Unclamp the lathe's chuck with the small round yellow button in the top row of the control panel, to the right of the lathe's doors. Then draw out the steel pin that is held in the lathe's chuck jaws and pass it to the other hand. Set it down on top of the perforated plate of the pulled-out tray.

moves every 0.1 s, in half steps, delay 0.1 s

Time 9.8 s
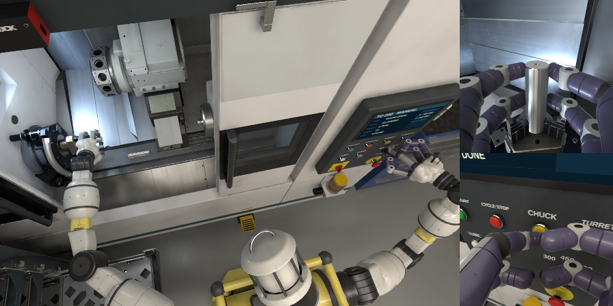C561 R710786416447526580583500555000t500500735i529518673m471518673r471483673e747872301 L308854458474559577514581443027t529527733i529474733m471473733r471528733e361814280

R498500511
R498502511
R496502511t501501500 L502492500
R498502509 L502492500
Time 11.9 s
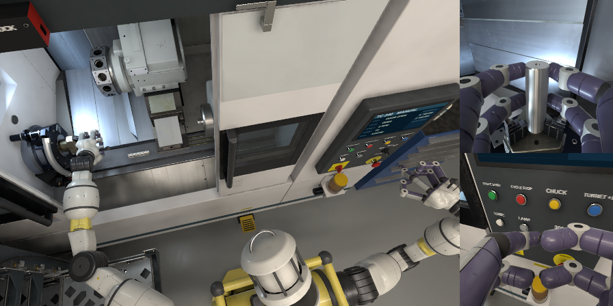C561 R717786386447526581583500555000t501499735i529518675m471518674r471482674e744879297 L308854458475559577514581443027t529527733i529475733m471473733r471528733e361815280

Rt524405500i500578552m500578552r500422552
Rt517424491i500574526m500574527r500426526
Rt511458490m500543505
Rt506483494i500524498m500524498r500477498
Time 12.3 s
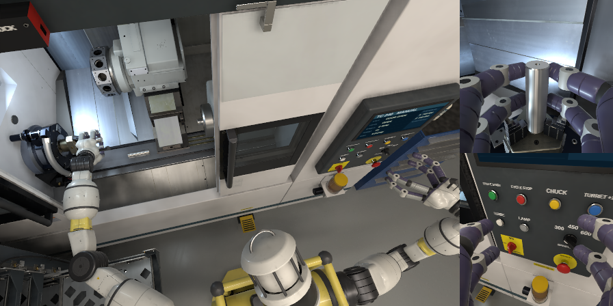C561 R717786386447526581583500555167t524400741i529593737m471593737r471407737e744879297 L308854458475559577514581443027t529527733i529475733m471473733r471528733e361815280

Rt504492497m500511498
Ri500506499
R500500498t500505500i500497500m500497500r500503500
R485500495498496500500t500518500i500488500m500488500r500512500 L506492499
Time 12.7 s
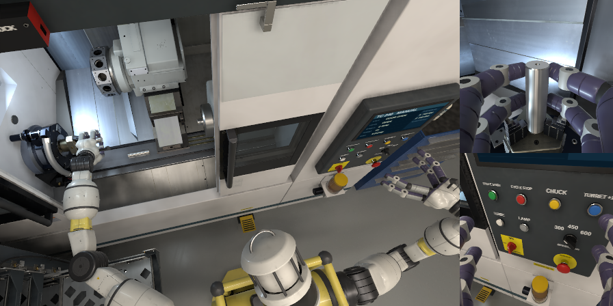C561 R717786386447526581583500555202t530382735i529617735m471616735r471384735e744879297 L308854458475559577514581443027t529527733i529475733m471473733r471528733e361815280

R467500491499488502500t500514500 L515490501
R446502488497482503500t500508499i500490499m500490499r500510499 L528490504
R429504486497476505500t500503499i500490499m500490499r500511499 L541490507
R423504485497474505500t500503500i500489500m500489500r500511500 L551490509
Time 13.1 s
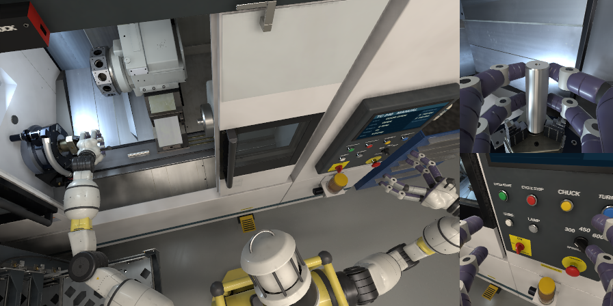C561 R709786384441527576579502561180t529398735i529604735m471603735r471397735e744879298 L311854458475559577514581443027t529527733i529475733m471473733r471528734e361814279

R421504485497474505500t500505500i500488500m500488500r500512500 L560490511
R420502484497474505500t500507500i500488500m500487500r500513500 L567480495499504496500
R420502482499474504500t500508500i500488500m500488500r500512500e496504509 L569470470497506488500
R417500480499474504500t500508500i500488500m500488500r500512500e496504509 L572460448496508482500t500490495i500515493m500533484r500460482
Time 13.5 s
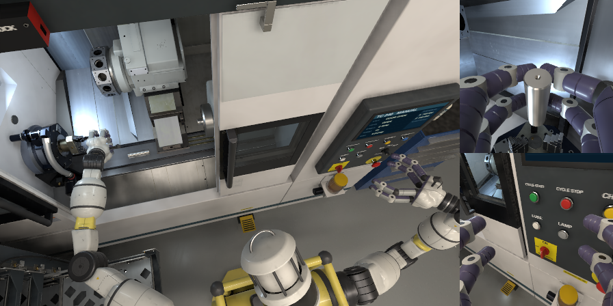C561 R691787380428527564567506574159t529405735i529589735m471588734r471412734e743879300 L324853460476559577515581443000t529513728i529494725m471477732r471528734e361814279

R420500482499476506500t500508500i500488500m500488500r500513500e491506512 L574464440494510481500t500512507i500481509m500481510r500512506
R419502486499476506500t500509500i500488500m500488500r500512500e489508513 L580472445493512479500r500513506
R419504486499476504500t500510500i500488500m500488500r500512500 L582476446493512477500
R420500484499478506500t500510500i500488500m500488500r500512500 L582472444493512477500r500506502
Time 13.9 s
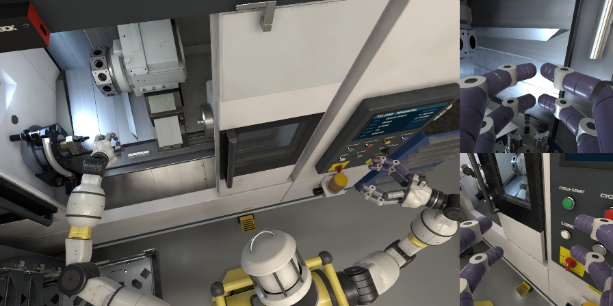C561 R672787376417525550553508584133t529415735i529574735m471573734r471428734e742880302 L341844449487562577522578441014t529522733i529482732m471482732r471519732e355812267

R418500482499480506500t500510500i500488500m500488500r500512500 L581470442493512477500
R416502484499480506500t500510500i500488500m500488500r500512500 L581474442492512475500
R418500484499480506500t500510500i500488500m500488500r500512500 L581474442492512475500
R418500484501480506500t500511500i500488500m500488500r500512500e491502514 L579472443492512475500
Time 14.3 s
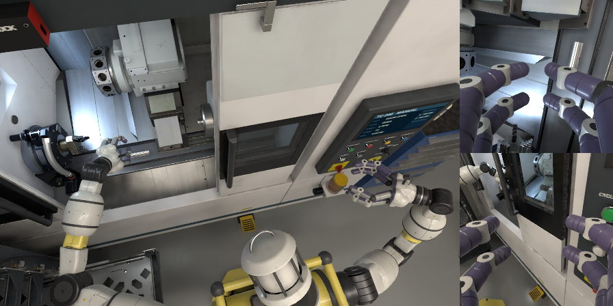C561 R654788372410523537540510591106t529428735i529560735m471559734r471442734e740881306 L360836436502565576530572438024t529525735i529475734m471475735r471525734e351810258

R418500482501482506500t500512500i500488500m500488500r500512500e491502514 L579472443492512475500
R418500482501484506500t500512500i500489500m500495500r500505500 L579470443493512477500e491490469
R418500482501484506500t500512500i500495500m500495500r500505500 L581472440493512477500e491490469
R418500482501484506500t500512500i500496500m500496500r500503500 L579472441492512475500
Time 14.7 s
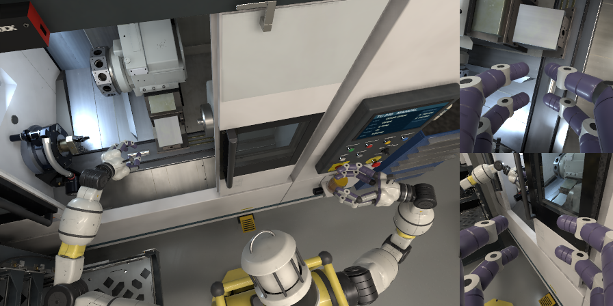C561 R635788367405520525527511596076t529443735i529545735m471546735r471455734e739880310 L379829424517565574537565434024t529525735i529475734m471475735r471525734e349809250

R418500482501486506500t500502500i500497500m500497500 L579472441494514475500
R416500484502486508500t500509497i500484496m500484496r500516496 L579470441494514475500
R418498482502486508500t500503499i500497499m500497499r500503499 L578470439494512475500
R418498482501488506500t500514497i500485496m500484496r500515496 L578470439494512475500
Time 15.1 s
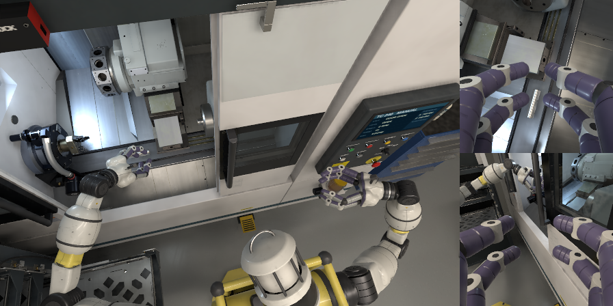C561 R616788363403518514516511598060t529453734i529538734m471540734r471461734e737878315 L397821411533563571543557430024t529525735i529475734m471475735r471525734e347808242

R418498482501490506500t500498501i500507502m500506502r500493502 L576472439495514477500
R415500481502490508500t500500501i500508502m500508502r500492502 L578470437495514477500e494498473
R418500482502490508500m500511503 L578470437494512475500e496498474
R420498482504490507500t500500501 L578470439494512475500e494500475
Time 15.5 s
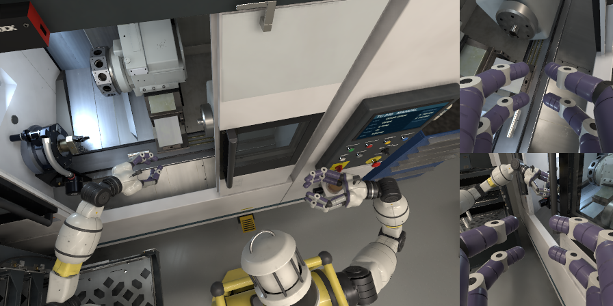C561 R597787358401515505507511599053t529458734i529537734m471537734r471463733e734875323 L414813397547558566547547425024t529525735i529475734m471475735r471525734e346808235

R418498482504490507500 L574472440495514477500e495502477
R415498481502492508500 L576468437494514475500e496504474
R420498482502492508500 L576468437494512475500e496506474
R420498482504494507500 L576468437496512474500e497502476
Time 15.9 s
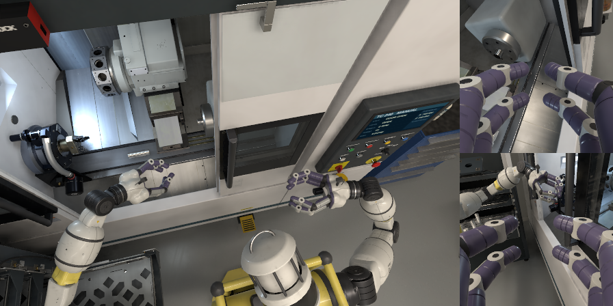C561 R579787354401511497498510600058t529458735i529541734m471541735r471458734e728873334 L432805383561551561549536421024t529525735i529475734m471475735r471525734e345808229

R416498482503494505500 L576470437496514474500e496504472
R415496479503494505500 L575470435496514474500
R417498480503494505500 L575470435496512474500
R422498481502496508500 L574470438496512474500
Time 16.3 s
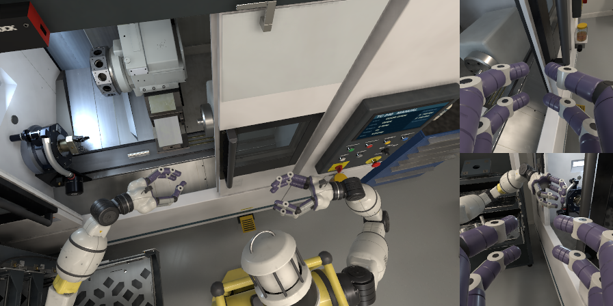C561 R560786349401509491492507599058t529458735i529541734m471542735r471458734e716872346 L450797369573541555549526417024t529525735i529475734m471475735r471525734e345808223

R420496482504496507500 L575468435496512474500
R417496480503496505500 L573468436497512476500
R418498482503496505500 L571468436497512476500
R420498482503496505500 L573470436496512474500
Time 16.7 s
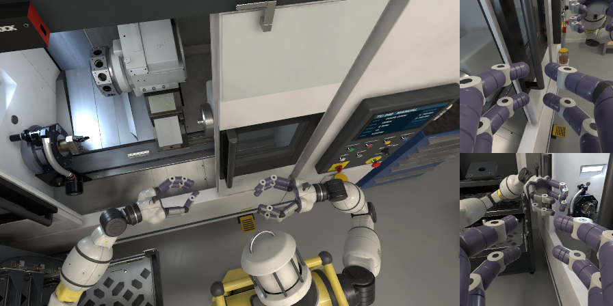C561 R542786345401505487487505599058t529458735i529541734m471542735r471458734e700872357 L467789355582529549547515413024t529525735i529475734m471475735r471525734e345809218

R419496480503498505500 L573468436496512474500e498502484
R424496481503498505500 L567472442497512476500e499500488
R435498484503498505500 L558474448497512478500e500504492
R450498489 L544480461498510482500
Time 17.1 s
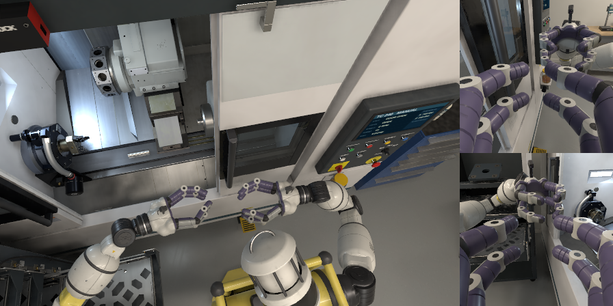C561 R524785340401502483483502599058t529458735i529541734m471542735r471458734e682873365 L483781341589516543543505410024t529525735i529475734m471475735r471525734e345808214

R461498491501500504500 L536486469499508486500
R478500495 L519494483
hold
R500500502
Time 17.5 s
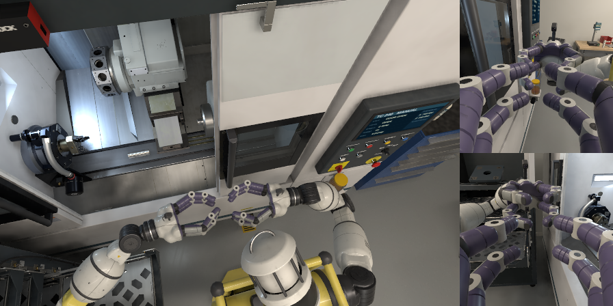C561 R515785338402500482482500598058t529458735i529541734m471542735r471458734e673875367 L491778334592508539539500408024t529525735i529475734m471475735r471525734e345809213

L500500502500502498500
L499500502t500503500i500496501m500496500r500503501
L486506511501498504500t500515500i500484501m500484500r500515501
L469514526502496508500t500526500i500473500m500473500r500527500
